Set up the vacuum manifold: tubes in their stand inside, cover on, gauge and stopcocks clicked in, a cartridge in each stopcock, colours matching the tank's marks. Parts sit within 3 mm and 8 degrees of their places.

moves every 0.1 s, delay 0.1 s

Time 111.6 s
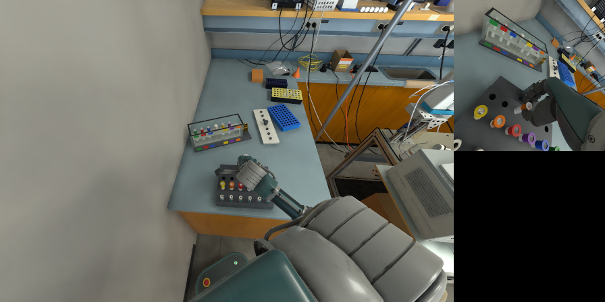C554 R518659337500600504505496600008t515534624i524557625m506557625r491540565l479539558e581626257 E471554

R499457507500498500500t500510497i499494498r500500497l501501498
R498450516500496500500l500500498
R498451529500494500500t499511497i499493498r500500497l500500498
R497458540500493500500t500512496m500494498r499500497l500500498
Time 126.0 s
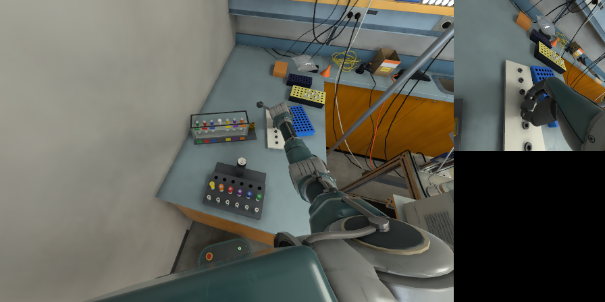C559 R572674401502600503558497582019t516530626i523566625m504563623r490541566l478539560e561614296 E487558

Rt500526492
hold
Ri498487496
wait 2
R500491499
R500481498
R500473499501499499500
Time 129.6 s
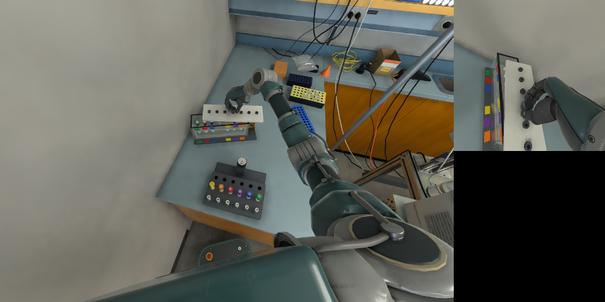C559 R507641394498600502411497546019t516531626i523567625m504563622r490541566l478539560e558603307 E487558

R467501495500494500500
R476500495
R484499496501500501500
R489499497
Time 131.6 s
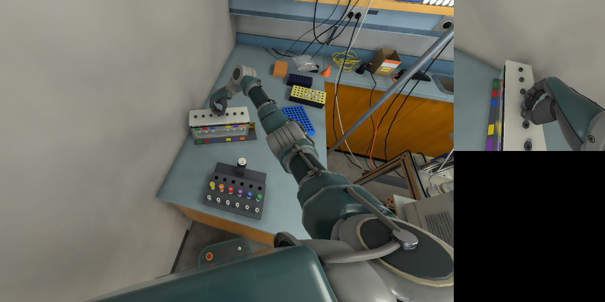C559 R494644393501599490409505541019t516531626i523567625m504563622r490541566l478539560e545596314 E487558

R501505497
R500505498
R498504499
R498502498
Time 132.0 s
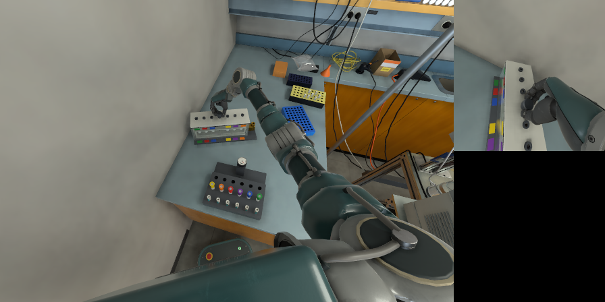C559 R494647393501600490409505541019t516531626i523567625m504563622r490541566l478539560e544597314 E487558

hold
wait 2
R500501498t500513497i499493498m500495498
Rt500499500i500499500m500499500
Ri500501500m500501500
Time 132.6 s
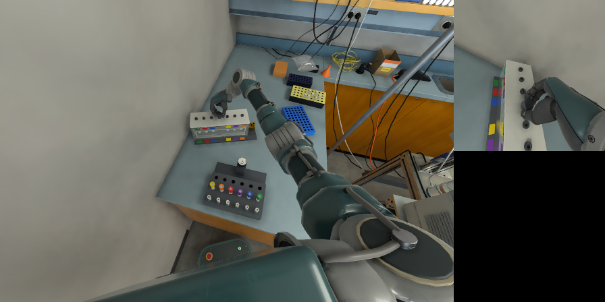C559 R494647394501600490409505541020t515530626i523567625m504563622r490541566l478539560e544597314 E487558

Rt500499500i500502500m500502500
Rt500499500i500502500m500502500
Rt500498499i500503500m500503500
Rt500490499i500509500m501511502
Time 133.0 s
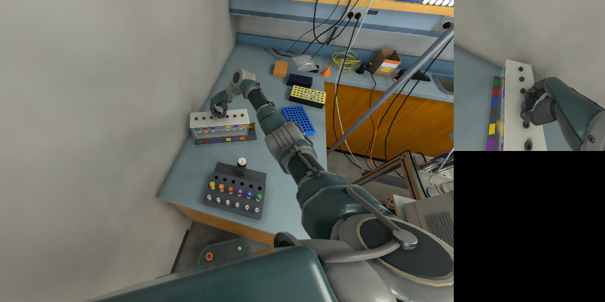C559 R494648394501600490409505541024t515528626i523570625m504565622r490541566l478539560e543597314 E487558

Rt500491499i500508500m502513503
Rt500494499i500504500m502509502
Rt500499499i501499500m501502501
R500492498i501496500m501498500
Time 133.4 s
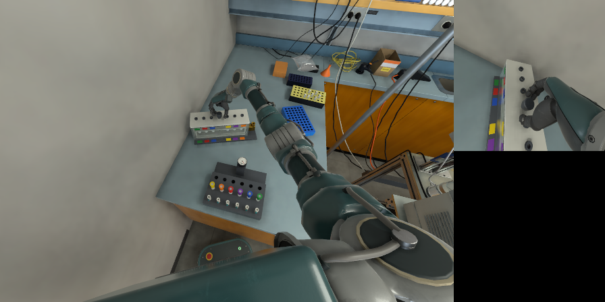C559 R494648393501600490409505541042t515520625i523577625m506577625r490541566l478539560e543597314 E487558

R500482498500501500500t500501500i500496500m500496501
R502476492501505500500i500497500m500496501
R506477480501510500500
R511484469501515500500
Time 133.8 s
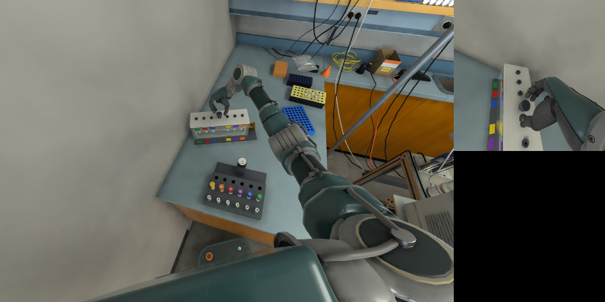C559 R496640390501600491412505547037t515521625i524573625m506573626r490541566l478539560e550600311 E487558

R513491466502518500500
R511499467501518500500
R509502471501518500500
R509503473501518499500
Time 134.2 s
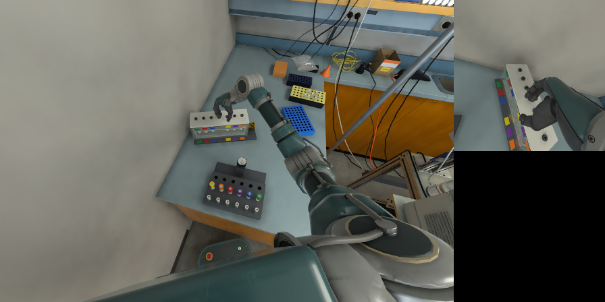C559 R500639378499600494427504568036t515521625i524572625m506573626r490541566l478539560e561611300 E487558

R509503474501518499500
R509504474501518500500
R509504475502518500500
R508504476502518499500
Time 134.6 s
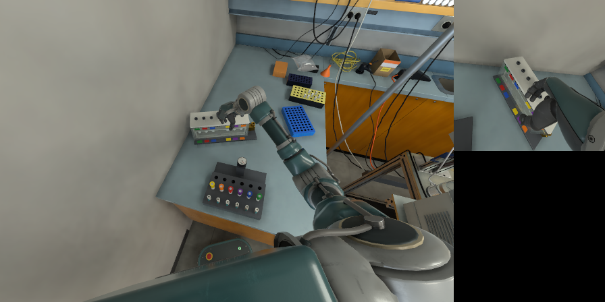C559 R504640369499600496444502583036t515521625i524572625m506573626r490541566l478539560e566616292 E487558

R508504476501518499500
R507505476501518500500
R508505476501518500500
R508505475501518499500
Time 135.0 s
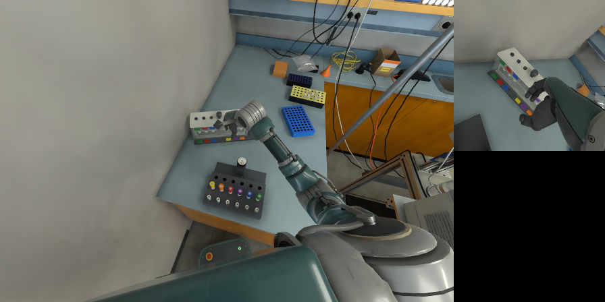C559 R508642359498600499470500595036t515521625i524572625m506573626r490541566l478539560e569623279 E487558

R509505475502518499500
R508506474502518499500e501509477
R509507473501518499500
R510507471501518499500
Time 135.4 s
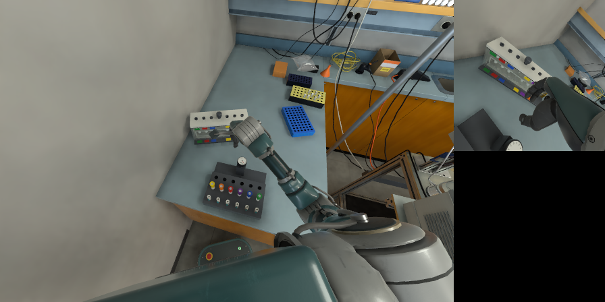C559 R512645349499600502496498600036t515521625i524572625m506573626r490541566l478539560e569628269 E487558

R511507469501518499500
R511507468502517499500
R510507469501514499500
R508506474501510499500
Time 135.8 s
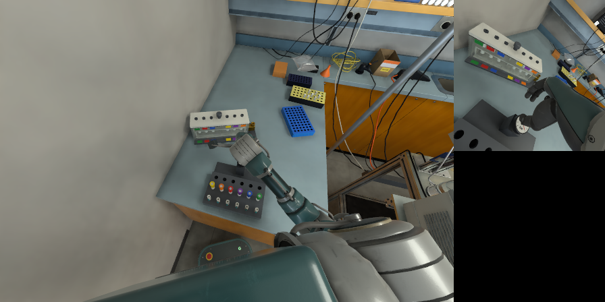C559 R516647339500600505517495598036t515521625i524572625m506573626r490541566l478539560e568631260 E487558

R505503483500506500500
R503502491
R501501496
hold
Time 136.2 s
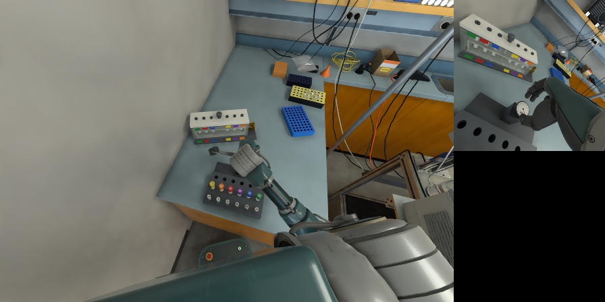C559 R519649333501600505525495597036t515521625i524572625m506573626r490541566l478539560e569632253 E487558

R499499498
R499499498
hold
hold
hold
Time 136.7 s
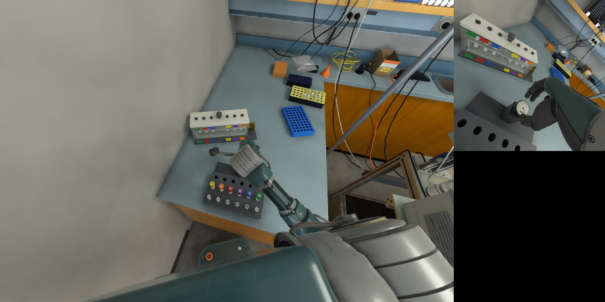C559 R519649332501600505524495597036t515521625i524572625m506573626r490541566l478539560e569632253 E487558

hold
R499500499
hold
R499500499
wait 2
R500506499t500495500i500505500m500505500
R500512499t500490500i500510500m500510500
R500515499501500499500
R500514498
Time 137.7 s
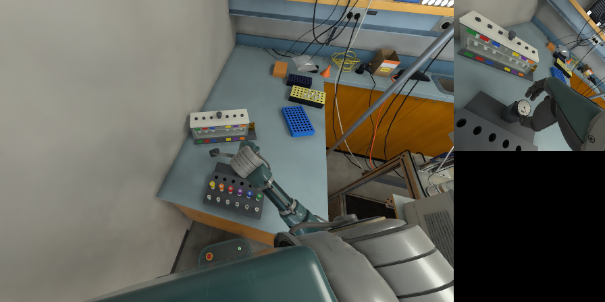C559 R519652333501600505524495597050t515515625i524579625m506579626r490541566l478539560e569632251 E487558

R499512498
R499508499
R499504499
hold
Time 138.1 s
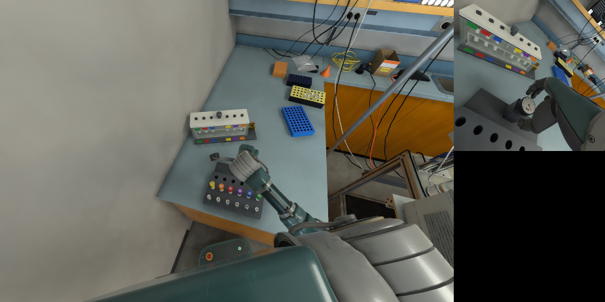C559 R519657333502600505524494597056t515511625i524582625m506582626r490541566l478539560e570632249 E487558

hold
hold
Rt500507500i500494500m500494500
Rt500512500i500489500m500488500
Rt500512500i500488500m500488500
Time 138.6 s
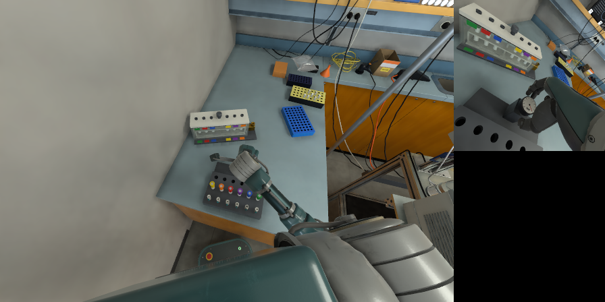C559 R519657333502600505524494597049t515515625i524579625m506579626r490541566l478539560e570632249 E487558

Rt500511498i499495499m500495498r500500499l501500499
Rt502525492i499489497m500489495r500500497l501500497
Rt504540484i498482495m500482492
R499494499t504540483i498479494m499480492r500500497l501500497e503498505
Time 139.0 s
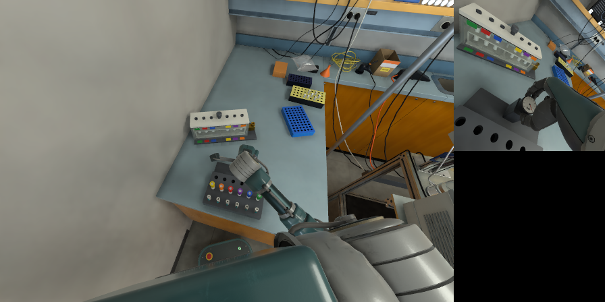C559 R519657332502600505524494597034t516523624i524573625m506573625r490541564l479539558e570632249 E487558

R500485500t504541483i497477494m499478492r500500497l501501498
R502476509500499500500t504538484i497478494m499479492l501501498
R506471523500497500500t503535487i498481495m500482494r500500497l500500498
R509471536500496500500t502530490i498485497m500486496l500500498
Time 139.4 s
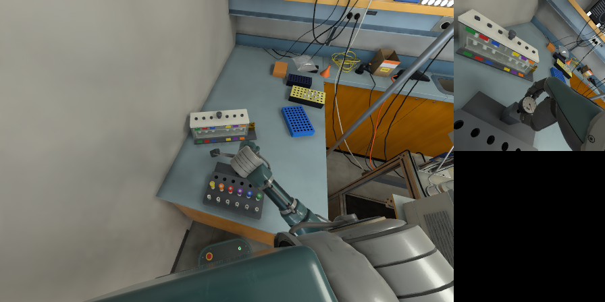C559 R520650335502600505523494597033t516523624i524572625m505572625r490541561l479540555e570631253 E487558

R512475544500494500500t502524493i499488498m501489497r500501497l500500498
R513479548500493500500t501519495i499490498m500491498r500501497l500501498
R514482550500493500500t501515496i499492498m500492498
R514485550500493500500t500512497i499493498m500494498r500501498l500501499
